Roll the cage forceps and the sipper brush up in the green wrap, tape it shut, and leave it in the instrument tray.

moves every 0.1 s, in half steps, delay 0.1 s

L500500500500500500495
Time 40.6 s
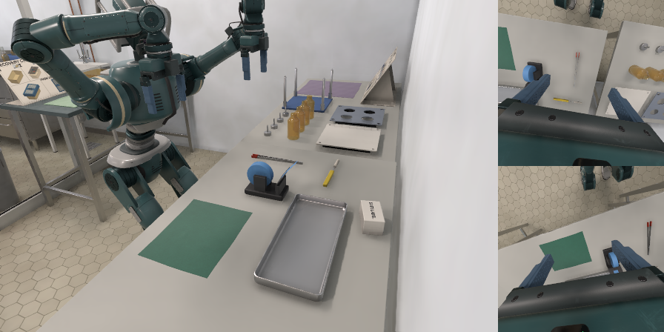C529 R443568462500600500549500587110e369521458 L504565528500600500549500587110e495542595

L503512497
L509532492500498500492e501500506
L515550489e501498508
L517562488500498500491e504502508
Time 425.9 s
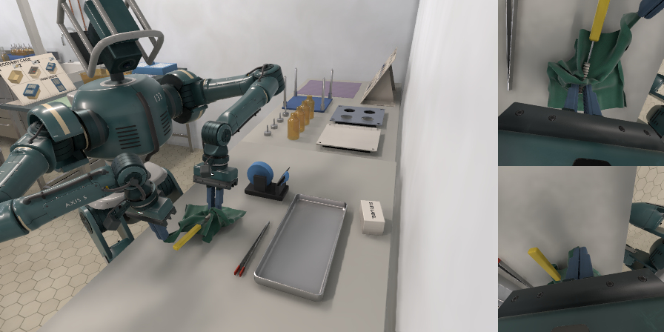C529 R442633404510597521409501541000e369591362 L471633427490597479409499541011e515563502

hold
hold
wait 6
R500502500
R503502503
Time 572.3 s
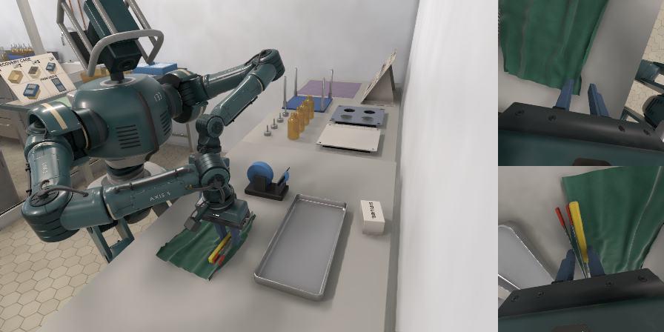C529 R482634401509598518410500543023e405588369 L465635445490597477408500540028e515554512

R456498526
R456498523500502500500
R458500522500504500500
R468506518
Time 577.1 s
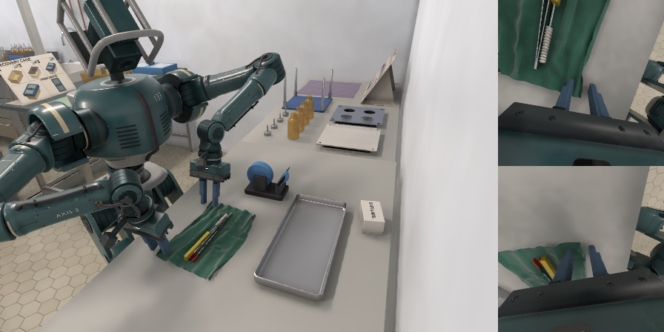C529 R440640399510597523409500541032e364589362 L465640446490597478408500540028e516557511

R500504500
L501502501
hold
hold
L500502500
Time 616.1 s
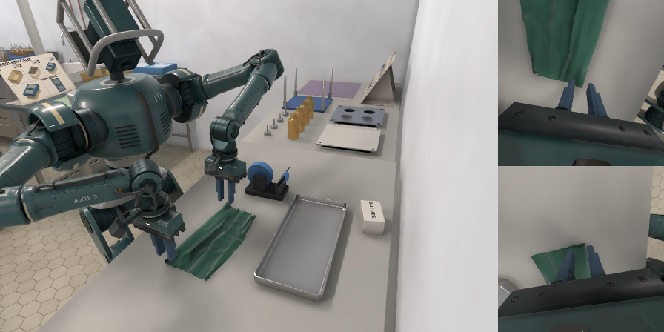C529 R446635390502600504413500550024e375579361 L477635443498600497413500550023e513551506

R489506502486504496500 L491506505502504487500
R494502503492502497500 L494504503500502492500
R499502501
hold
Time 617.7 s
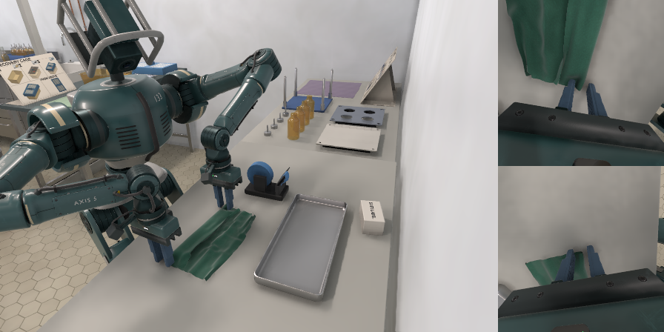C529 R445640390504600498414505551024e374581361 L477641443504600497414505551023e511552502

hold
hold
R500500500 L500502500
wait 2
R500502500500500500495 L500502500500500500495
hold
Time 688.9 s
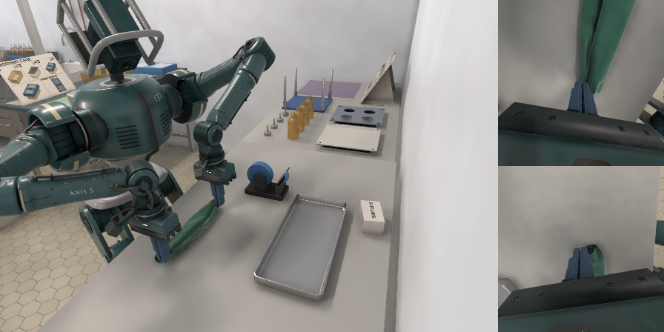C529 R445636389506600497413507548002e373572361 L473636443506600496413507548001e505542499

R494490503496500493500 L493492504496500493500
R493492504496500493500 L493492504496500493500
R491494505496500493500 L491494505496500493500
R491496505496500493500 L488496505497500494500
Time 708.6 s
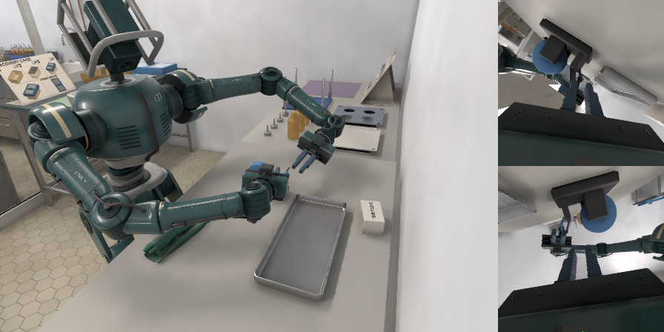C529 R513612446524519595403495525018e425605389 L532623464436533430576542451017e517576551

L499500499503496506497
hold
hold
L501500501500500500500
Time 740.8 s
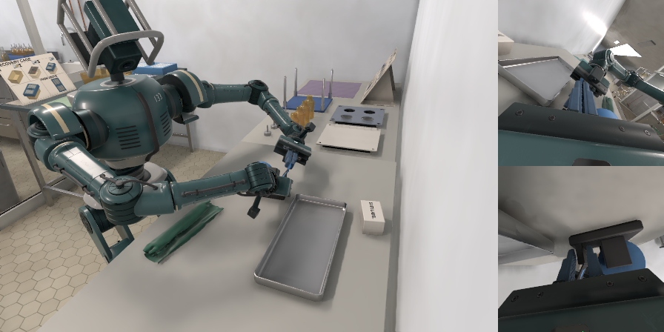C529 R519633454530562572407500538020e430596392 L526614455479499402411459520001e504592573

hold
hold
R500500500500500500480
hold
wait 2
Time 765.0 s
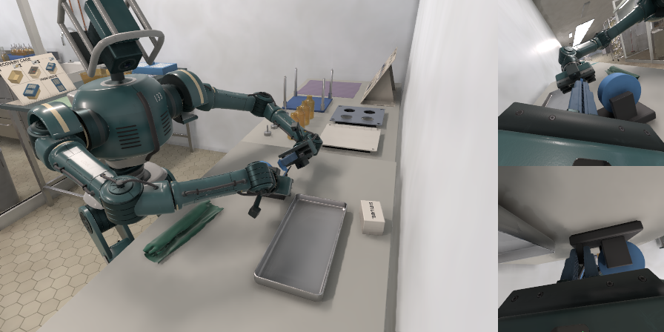C529 R519633454530562572407501538012e430596391 L520614459444487418428557540001e508601563

L490492498
L489490499
L489488499
L487488501
hold
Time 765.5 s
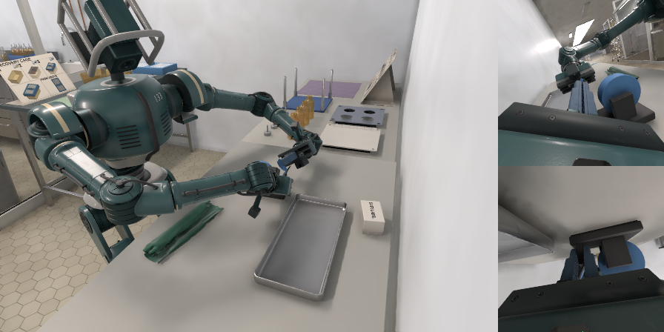C529 R518633454530562573407501537012e430596391 L519613459444487418428557540001e508601564

hold
L490490498
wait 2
L489488499
L486486499
L486484499
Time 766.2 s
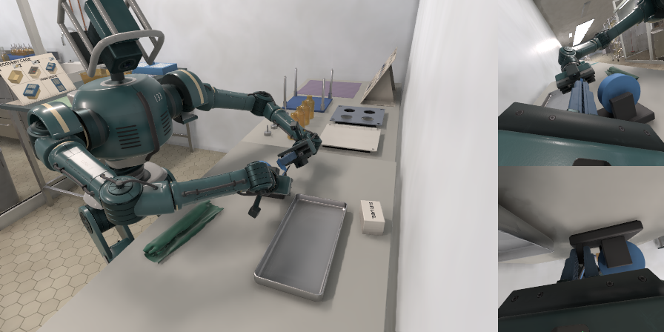C529 R518632454530562573407502536012e430596391 L519613459444488418428557540001e508601564

L484482501
hold
L486484499
hold
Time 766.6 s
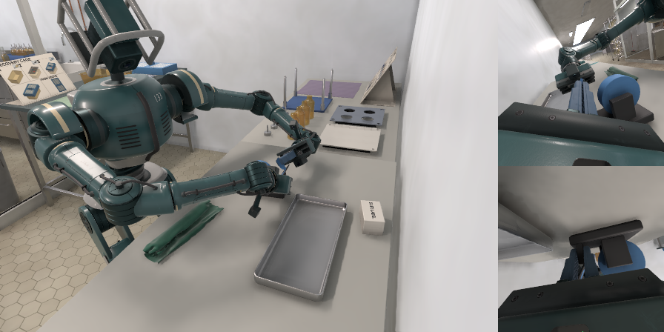C529 R518632454530561573407503536012e430596391 L519613459445488418428557540001e508600565

hold
L493490495498502504500
L497496494501502504500e506494495
L505502493504500504500
L507502493505498506500
L505500493509496513500
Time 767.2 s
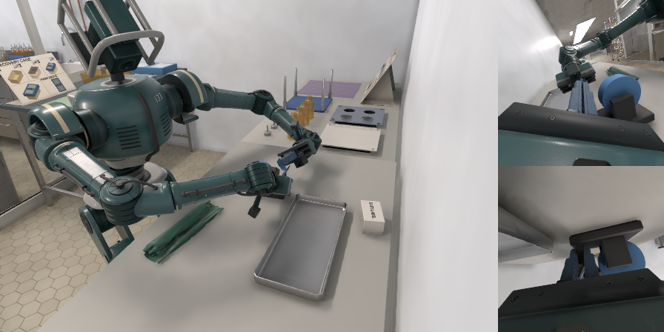C529 R518633454529562573407500537012e431596392 L520613458445489417427555541001e509600564

L503498494512496519500
L504496496513494523500
L506496497514494525500
L506498497513494523500
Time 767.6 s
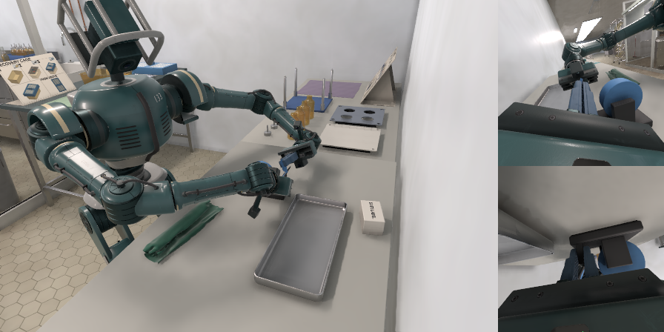C529 R518633454529562573407500537012e431596392 L521613458450489414419541542001e508599565

L506496497513494523500
L506496497513494523500
L504496499515494522500
L506496497513494520500
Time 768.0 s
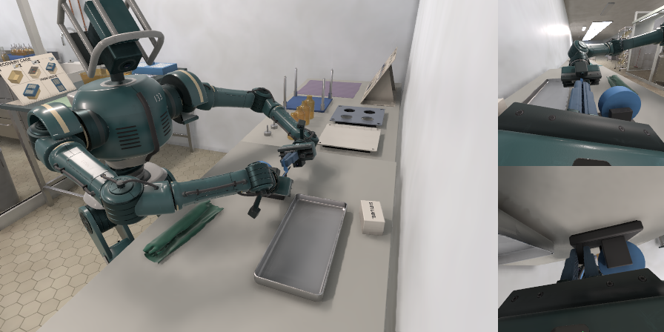C529 R518633454529562573407500537012e431596392 L522613457455490411412522542001e508597567

L504496496513494523500
L506496497512494525500
L506496497510492526500
L506496497510492526500
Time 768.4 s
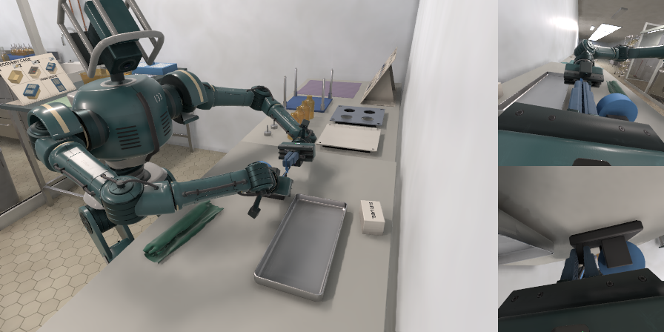C529 R518633454529562573407500537012e431596392 L524613456461491408408504539001e507596568

L507498496510494526500
L507498496509494524500
L506498497507494526500
L506500497509492527500
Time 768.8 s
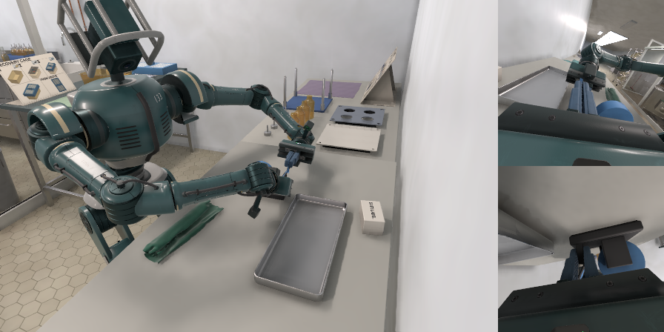C529 R518633454529562573407500537012e431596392 L525613456467491406407484534001e506595569

L504500496510492526500
L504500496510494526500
L506500497510494526500
L507500496510494526500
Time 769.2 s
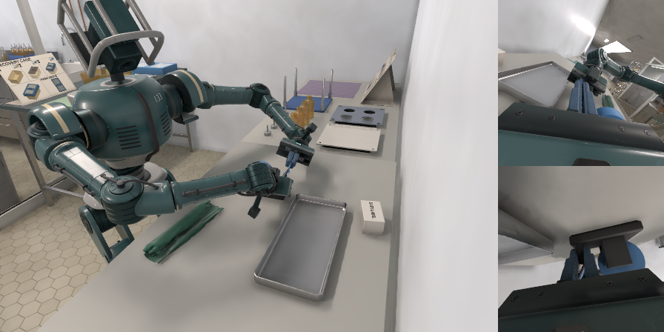C529 R518633454529562573407500537012e431596392 L526613455473492404411464528001e506594571

L507500496510492526500
L504502496510494526500
L504502496509496527500
L506504497507496526500
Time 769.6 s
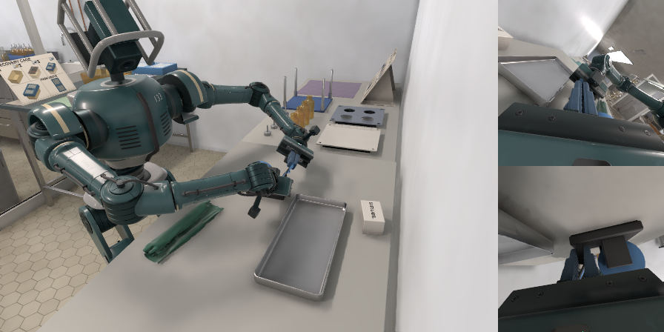C529 R518633454529562573407500537012e431596392 L528614455478495402418446521001e505593571

L506504497507496526500
L504504499510496526500
L503504497510496526500e503488500
L503506497510496526500
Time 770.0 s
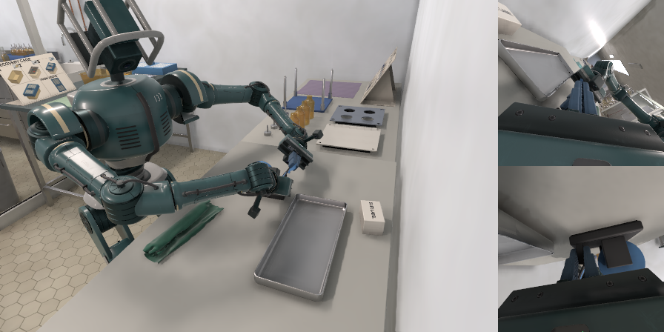C529 R518633454529562573407500537012e431596392 L529615454482498402431429514001e506592572

L503506497509496527500
L504506499509496527500
L504506499509496524500
L506508497509496524500
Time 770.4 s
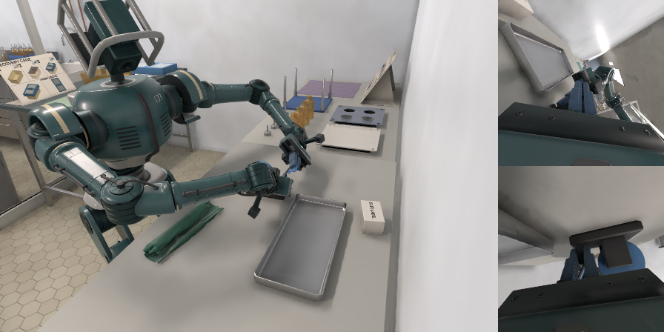C529 R518633454529562573407500537012e431596392 L530616454485501401446416508001e506591572

L504506496509498524500
L503504497505498517500
hold
hold
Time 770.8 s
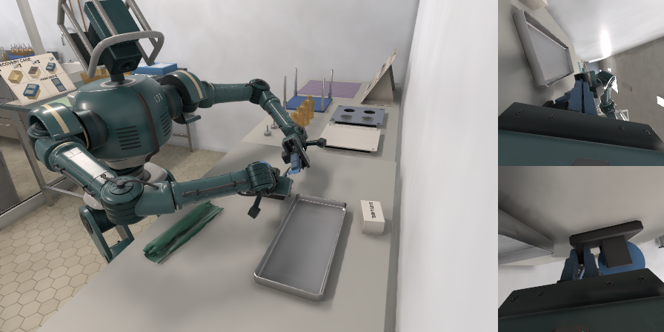C529 R518633454529562573407500537012e431596392 L531617453486503401456410504001e506591572

hold
L501500499
L506500497497498500500
L507498496496498501500
L509496495494496503500
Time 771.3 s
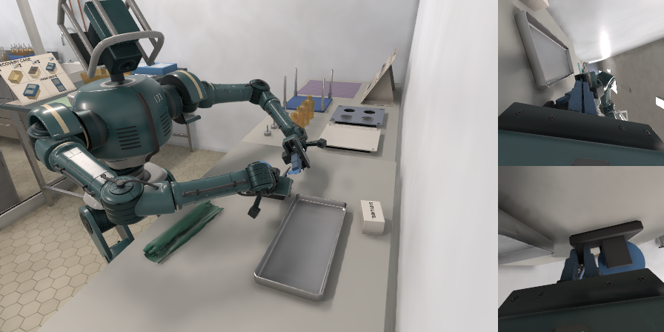C529 R518633454529562573407500537012e431596392 L531617453487501401456410505001e506591571

hold
L506496495
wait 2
L507494493
L510494493
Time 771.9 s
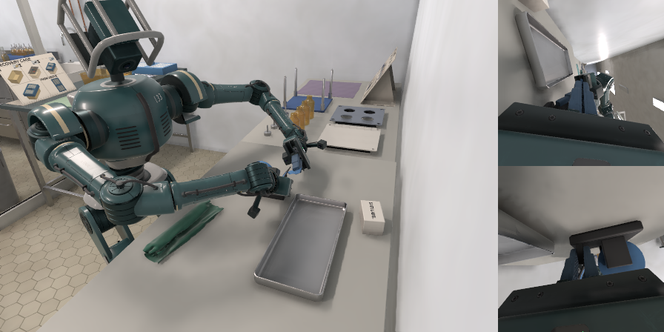C529 R518633453530562572408500538012e430596391 L531617453487500401457410505001e506592571

L512492492
L512490492
R498500504
hold
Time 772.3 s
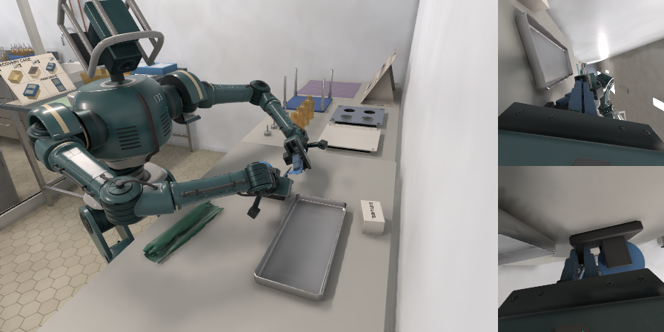C529 R519633453531562572408500539012e430596391 L532617453487500401457410505001e506592571

hold
L503492497499498499500
L499494499501500499500
L494496503503500497500
L490500504502500496500
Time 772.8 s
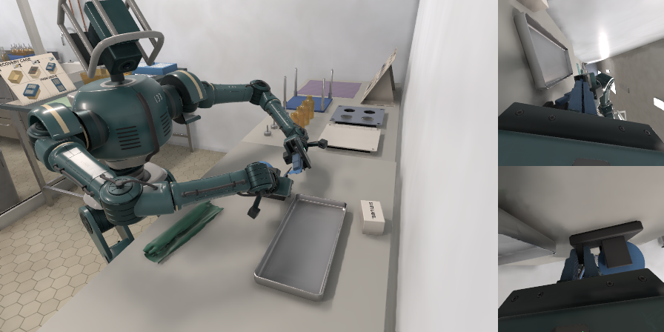C529 R519633453531562572408500539012e430596391 L531617453486502401456410504001e506591571

L491500505499502487500
L494498505495504480500
L496496504493504474500
L496496504490504474500
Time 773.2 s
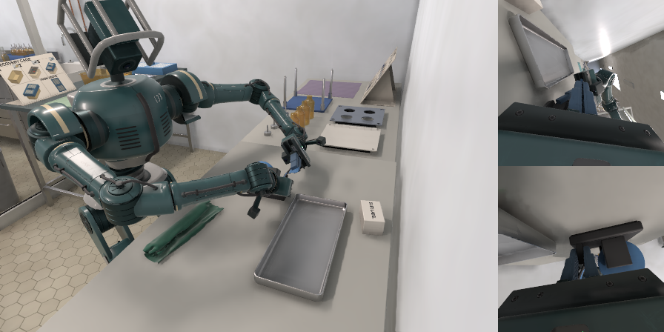C529 R519633453531562572408500539012e430596391 L530616454485501401445417508001e506591572

L494494503490504474500
L496494501491504473500
L494494503491504473500
L496494504491504476500
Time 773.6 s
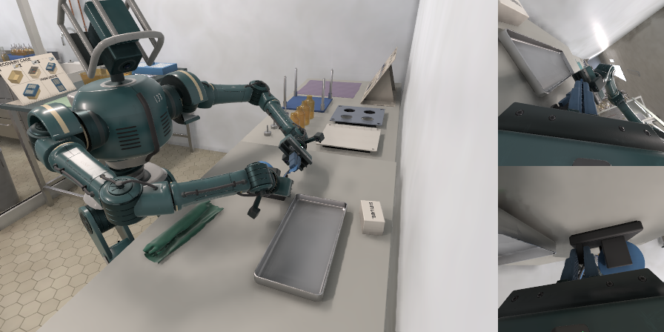C529 R519633453531562572408500539012e430596391 L529615454482498402431429514001e506592572

L496494504491504476500
L494496505491504473500
L494496505491504473500
L496496504491504473500
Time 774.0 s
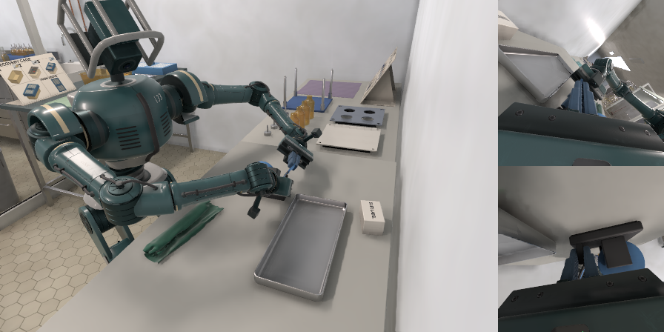C529 R519633453531562572408500539012e430596391 L528614455479495402419444520001e505593572

L494496503490504474500
L496498504490506474500
L494498505490506474500
L494498505490506474500
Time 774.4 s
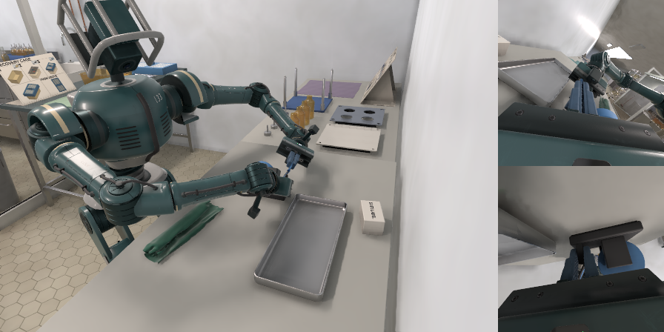C529 R519633453531562572408500539012e430596391 L526614456473493404411464528001e506594571

L494498505488506475500e505500493
L496498504488508475500
L496496504490506474500
L494496505490506474500
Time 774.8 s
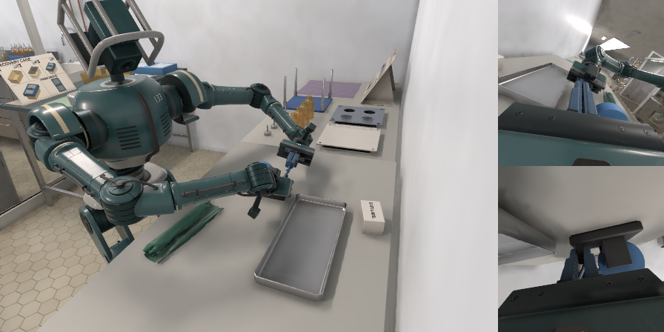C529 R519633453530562572408500539012e430596391 L526613456468491406408481533001e506595569

L495498507490506474500
L495498507490508474500
L493498507489508473500
L494496505489506473500
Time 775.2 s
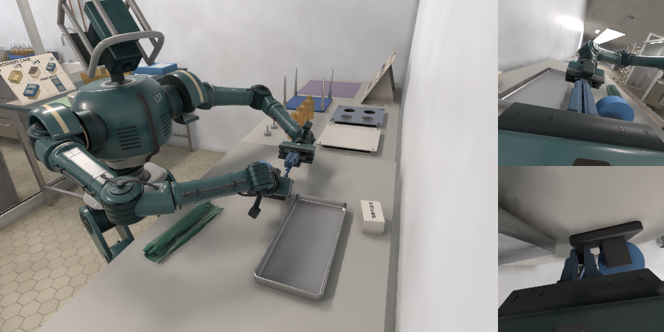C529 R519633453530562572408500538012e431596392 L524614457462491408408501538001e507596568

L494498505488506475500
L495498507487508477500
L495500507485510478500
L494500505485510478500
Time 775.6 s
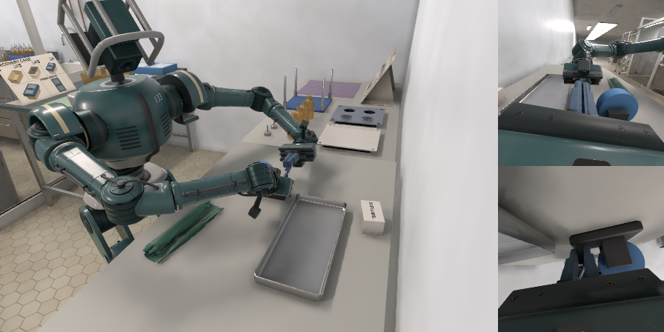C529 R519633453530562572408500538012e431596392 L523614457455490411412521542001e508598566

L495500507484510477500
L495502507484508477500
L495502507485508478500
L495502507487508477500
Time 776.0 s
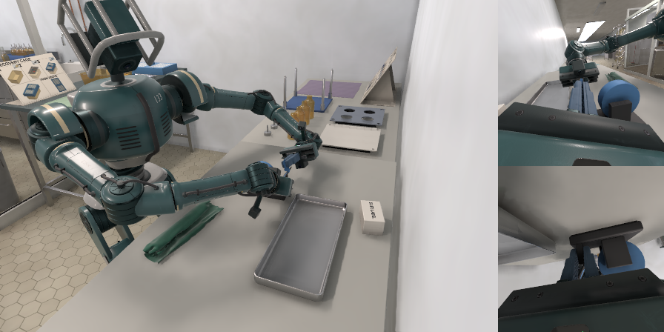C529 R519633453530562572408500538012e431596392 L522614458448488415419539544001e508600564

L494500505487510477500
L494500505485510478500
L497500506491506487500
hold
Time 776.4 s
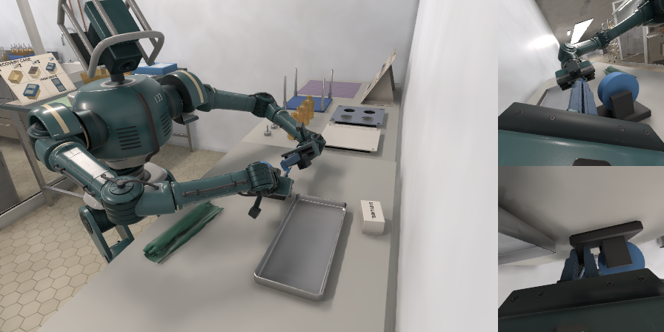C529 R519633453530562572408500538012e431596392 L522615459442489419428554544001e509602561

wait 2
L498498504500502500500
L498498507500504500500
L501498510500506500500
L501498510
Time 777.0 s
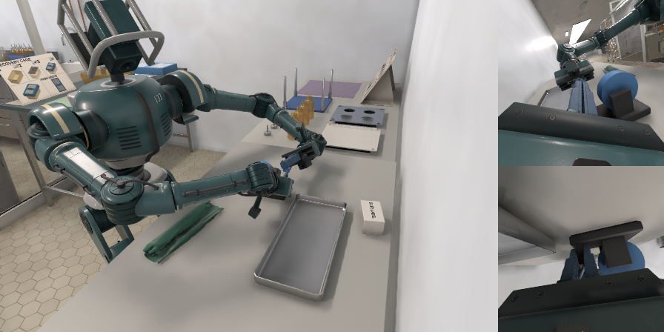C529 R519633453530562572408500538012e431596392 L521615460440489421429554546001e510602560

L502498509500502500500
hold
hold
hold
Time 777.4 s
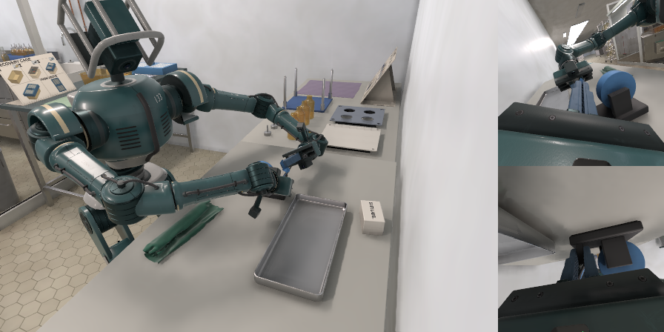C529 R519633454530562572407500538012e431596392 L521615460439489422430554547001e510602560

L502498509
L502498511
L504498513
L505498514
hold
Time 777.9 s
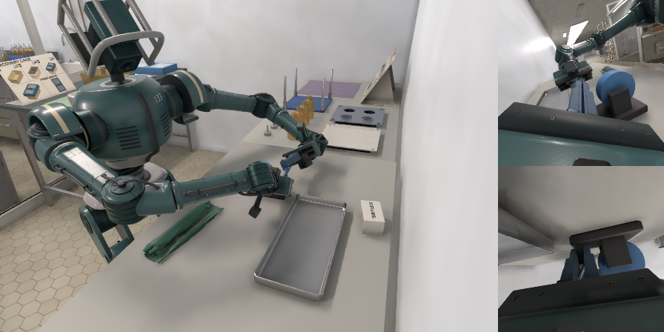C529 R519633454529562573407500537012e431596392 L522615461439489422430554547001e510602561

L502496511
hold
hold
L503498503500498500506
L499498496e501492501
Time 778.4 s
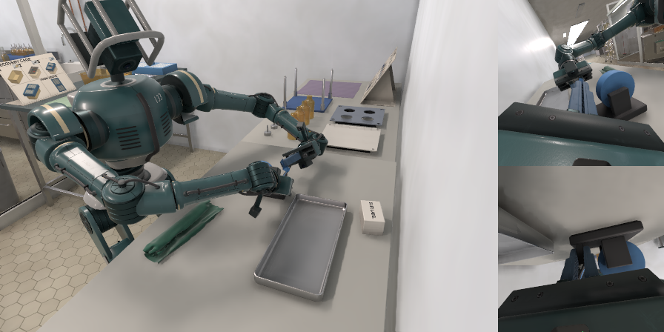C529 R519633454529562573407500537012e431596392 L522615461439489421430554546001e509602561

L496498490500496500500
L496498487501494501500
L498498489505494509500
L500496492512494516500
